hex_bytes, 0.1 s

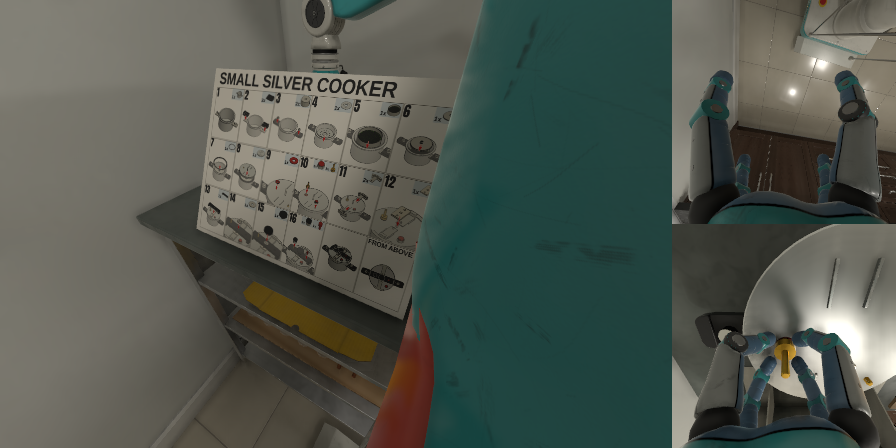R -23 161 597, 0 100 0, 31 0 -95, 30, tips 0 -22 123, 21 0 123, 0 21 123, -22 0 124. L -344 137 -231, 0 100 0, 87 0 50, 126, tips 0 73 123, 73 0 123, 0 -73 123, -73 0 123. Base. Head -60 38. Camera 292, 0 62 79, 100 0 0

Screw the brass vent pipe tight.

8047FF801800800800C6E80080F7FF7E28007FF8007E180082A8007FF800800800800800800000800800800800800800800800800800800800800800800800800
